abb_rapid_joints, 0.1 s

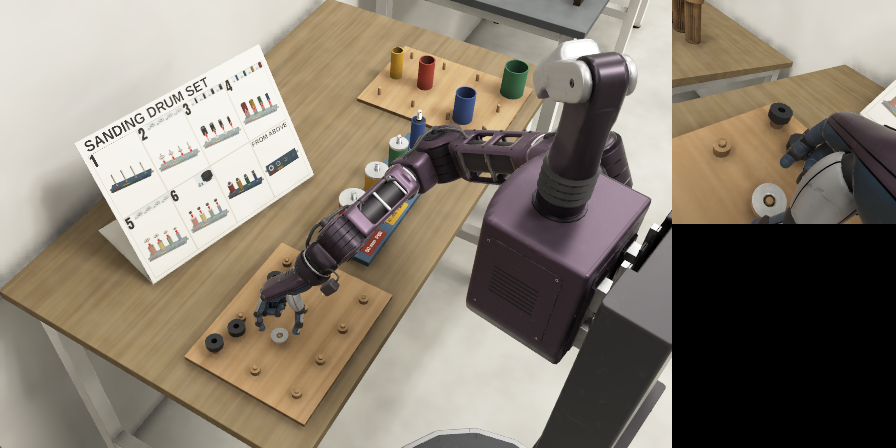R joints 60 11 -92 102 33 -53 73, 394 187 38, -20 32 -93, 82 57 2, 31, tips 12 9 105, 13 69 105, 5 36 62, -8 34 55, -18 33 50. Torso joints 730. Base. Camera -157 657 1107, 44 -50 -74, -75 -66 0
MoveAbsJ [60.1,11.4,-91.8,102.0,33.5,-52.9,72.8], vmax, fine, tool0;
g_MoveTo 30.7;
Set_thumb [12.3,9.2,104.8];
Set_index [12.9,68.6,105.4];
Set_middle [5.0,36.4,62.1];
Set_ring [-8.3,33.9,55.0];
Set_little [-17.9,32.8,49.8];
Set_torso [730.1];
Set_base [0.0,0.0,0.0];

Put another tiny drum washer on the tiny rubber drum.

MoveAbsJ [58.1,11.2,-92.5,99.7,31.7,-50.7,72.0], vmax, fine, tool0;
g_MoveTo 26.5;
Set_thumb [12.3,13.2,104.8];
Set_index [12.9,64.5,105.4];
Set_middle [5.0,36.9,62.0];
Set_ring [-8.3,33.8,55.1];
Set_little [-17.4,32.9,49.0];
